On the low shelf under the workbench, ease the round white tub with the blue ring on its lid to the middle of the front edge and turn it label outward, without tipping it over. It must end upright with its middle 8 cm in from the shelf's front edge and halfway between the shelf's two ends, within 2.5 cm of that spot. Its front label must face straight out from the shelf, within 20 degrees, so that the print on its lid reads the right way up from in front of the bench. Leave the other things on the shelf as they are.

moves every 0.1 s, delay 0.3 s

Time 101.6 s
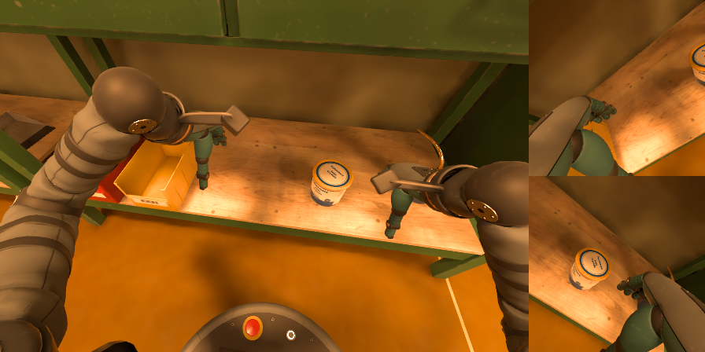C551 R558591308500600500515500599096t515488623i521606624m504606625r487607622l472604602e592588254 L473577329501600500484500401096t515512623i521394624m504394625r487393622l472396602e417570295

hold
Rt500498499i500502499
Rt500492497i500509496m500505498r500503499
Rt498485492i500516491m500514492r500510495l499505497
Rt499481487i500521485m500518487r500513491l499511492
Rt502484487i500514489m500517487r500519485l498517485
Rt502491491i500510489m500511490l499513488
Rt499496496m500506495r500509493
Rt498499498r500504497l499505495
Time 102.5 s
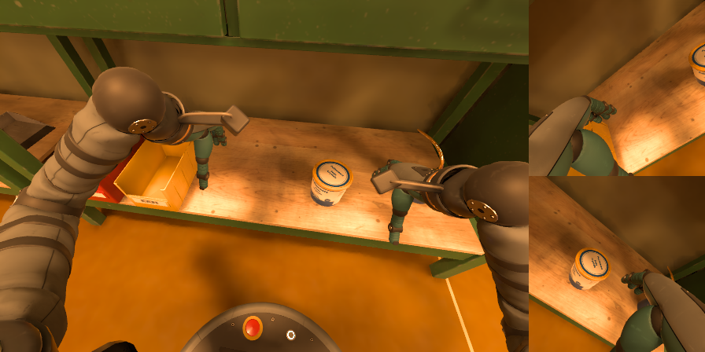C551 R558591308500600500515500599096t514470613i521623615m504622615r487618615l471612597e592588254 L473577329501600500484500401096t515512623i521394624m504394625r487393622l472396602e417570295

Rt500499499i500501499l499503496
R499501506500499500500e501497502
R496504517500498500500e503493506
R495507529500497500500e504488509 L500500499
R494510537501496500500e500490513
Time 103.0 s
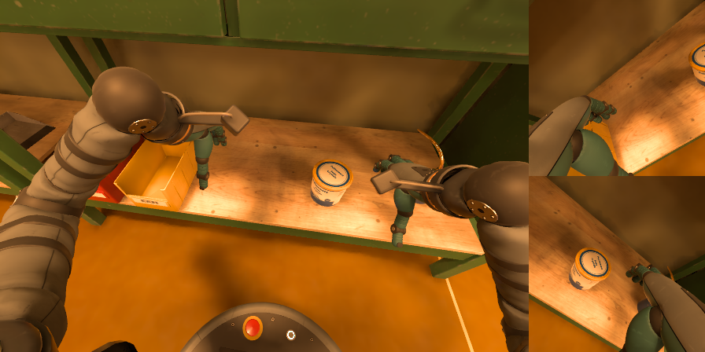C551 R558591308500600500515500599096t514464606i521630607m504630608r487631605l470623586e592588254 L473577329501600500484500401096t515512623i521394624m504394625r487393622l472396602e417570295

R493513540501496500500e492497516
R492515541501496501500e486502518
R492516541501496501500
R492519540501495500500
R491522538501495500500
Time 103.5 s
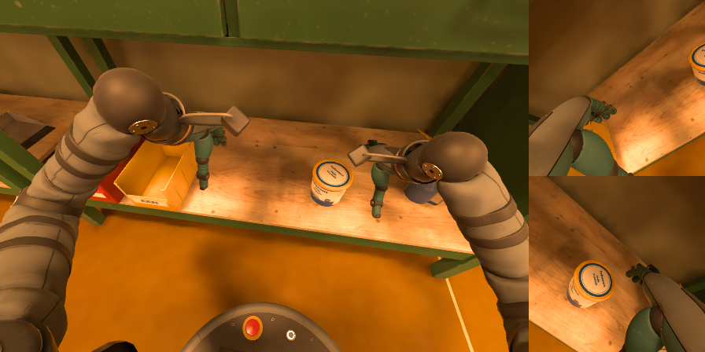C551 R555597327501600500508500600096t515463606i521630607m504630608r487631604l470623586e592584261 L473577329501600500484500401096t515512623i521394624m504394625r487393622l472396602e417570295

R491524536501496500500
R493523529502496500500
R496519519502497500500
R498512510
hold
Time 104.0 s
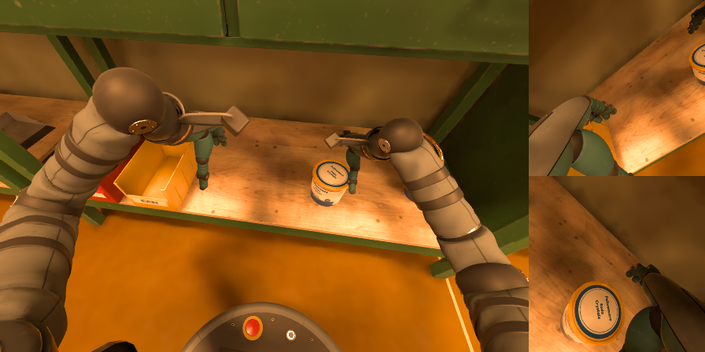C551 R551608348500600499500501600096t515463606i521630607m504630608r487631604l470623586e582585270 L473577328501600500484500401096t515512623i521394624m504394625r487393622l472396602e417570295

R499501500
hold
hold
hold
hold
R500499499
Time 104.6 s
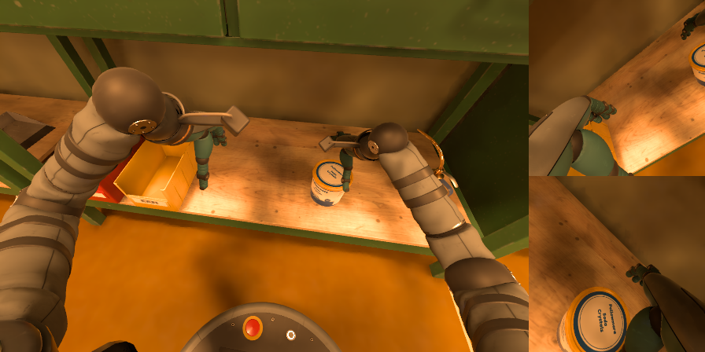C551 R550613352500600501498499600096t515463606i521630607m504630608r487631604l470623586e580586272 L473577328501600500484500401096t515512623i521394624m504394625r487393622l472396602e417570295

hold
R500499499
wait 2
R501510499t500503503i500497503m500497503r500496503l501497503
R501519498t500505505i500495505m500495505r500495505
R501520498m500495504r500495504
R500515499t500504503i500495504m500495504r500495504l501499501
R500510500t500503502i500494504m500495504r500495504l501495504
R500505500t500503502i500495504m500495504r500495504l500494505
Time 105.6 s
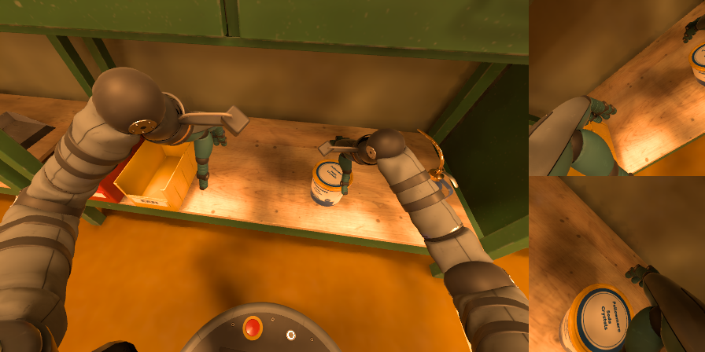C551 R550616352500600501498499600096t515465608i521628608m504629610r487629606l471620589e579588270 L473577328501600500484500401096t515512623i521394624m504394625r487393622l472396602e417570295

R500502499t500503502i500496503m500495504r500495504l500495504
Rt500503502i500496503m500495504r500495504l499495504
Ri500495504m500495504r500495504l499493505
Rt500502501i500495503m500494503r500494504l500493504
Rt500503502i500494504m500494504r500494504l500496503
